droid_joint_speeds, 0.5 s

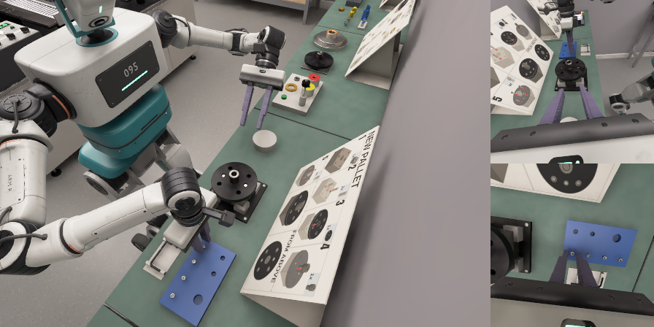R joints 76 45 -68 96 -99 102 48, 490 -242 44, 0 0 -100, -1 -100 0, 22. L joints 48 52 -33 111 -77 76 -34, 452 110 147, 12 -78 -62, -99 -15 0, 40. Torso joints 315. Base. Camera 710 -409 695, -29 54 -79, 89 46 -1

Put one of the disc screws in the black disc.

[-0.04, 0.01, -0.02, 0.00, -0.03, -0.04, -0.01, 1.00, 0.00, 0.00, 0.00, 0.00, 0.00, 0.00, 0.00, 0.69, 0.000, 0.000, 0.000, 0.000]
